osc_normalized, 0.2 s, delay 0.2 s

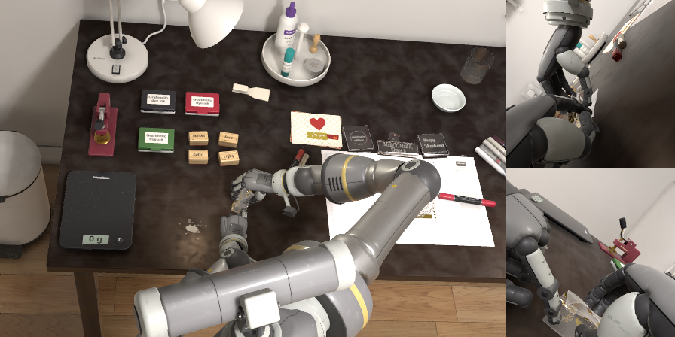R 533 -408 773, 24 22 -94, 86 40 32, 15, tips 12 29 102, 18 57 105, 3 56 105, -10 55 103, -24 56 92. L 489 -340 749, 33 -23 -92, -53 76 -38, 0, tips 27 -65 80, 24 -92 102, 5 -33 54, -8 -32 50, -18 -32 46. Camera -20 426 2360, 31 -48 -82, -72 -68 12

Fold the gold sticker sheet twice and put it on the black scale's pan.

[0.000, 0.000, 0.000, 0.000, 0.000, 0.000, 0.80, 0.000, 0.000, 0.000, 0.000, 0.000, 0.000, 0.000, 0.000, 0.000, 0.000, 0.000, 0.000, 0.000, 0.000, 0.000, 0.000, 0.000, 0.000, 0.000, 0.000, 0.000, 1.00, 0.000, 0.000, 0.000, 0.000, 0.000, 0.000, 0.000, 0.000, 0.000, 0.000, 0.000, 0.000, 0.000, 0.000, 0.000]
